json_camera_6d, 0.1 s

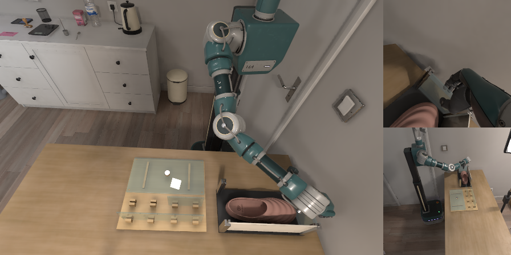R 440 299 680, 3 62 79, 98 -17 10, 21, tips 15 29 124, 21 65 126, 4 65 125, -13 65 122, -28 67 109. Base. Camera 802, 5 -63 -77
{"arm": {"position": [0.440, 0.299, 0.680], "rotation": [-0.198, -0.767, 0.610, 0.980, -0.174, 0.100], "gripper": 0.021, "thumb": [0.015, 0.029, 0.124], "index": [0.021, 0.065, 0.126], "middle": [0.004, 0.065, 0.125], "ring": [-0.013, 0.065, 0.122], "little": [-0.028, 0.067, 0.109]}, "base": [0.000, 0.000, 0.000]}

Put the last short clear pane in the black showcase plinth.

{"arm": {"position": [0.440, 0.296, 0.676], "rotation": [-0.198, -0.767, 0.610, 0.980, -0.174, 0.100], "gripper": 0.021, "thumb": [0.015, 0.029, 0.124], "index": [0.021, 0.065, 0.126], "middle": [0.004, 0.065, 0.125], "ring": [-0.013, 0.065, 0.122], "little": [-0.028, 0.067, 0.109]}, "base": [0.000, 0.000, 0.000]}
